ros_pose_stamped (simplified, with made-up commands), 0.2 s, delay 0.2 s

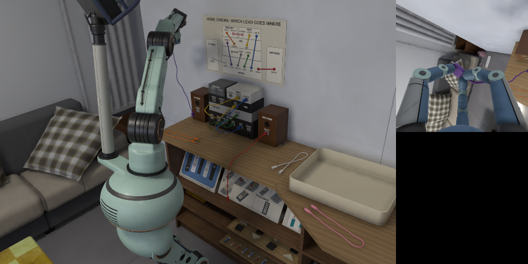R 571 511 521, 32 72 -62, -25 -56 -79, 13, tips 0 -24 145, 7 7 136, -8 7 136. Base. Camera -691 -986 923, 62 64 -45, 69 -72 -7
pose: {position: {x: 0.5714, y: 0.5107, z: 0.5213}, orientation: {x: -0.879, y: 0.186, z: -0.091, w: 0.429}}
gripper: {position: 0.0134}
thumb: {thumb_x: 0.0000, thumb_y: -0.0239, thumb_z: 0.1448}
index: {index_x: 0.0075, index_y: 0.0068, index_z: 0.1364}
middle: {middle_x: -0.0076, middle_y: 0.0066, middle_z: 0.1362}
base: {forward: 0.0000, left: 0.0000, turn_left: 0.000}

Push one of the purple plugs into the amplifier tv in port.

pose: {position: {x: 0.5714, y: 0.5106, z: 0.5213}, orientation: {x: -0.879, y: 0.186, z: -0.091, w: 0.429}}
gripper: {position: 0.0004}
thumb: {thumb_x: 0.0000, thumb_y: -0.0052, thumb_z: 0.1344}
index: {index_x: -0.0027, index_y: -0.0008, index_z: 0.1287}
middle: {middle_x: 0.0021, middle_y: -0.0021, middle_z: 0.1284}
base: {forward: 0.0000, left: -0.0001, turn_left: 0.000}
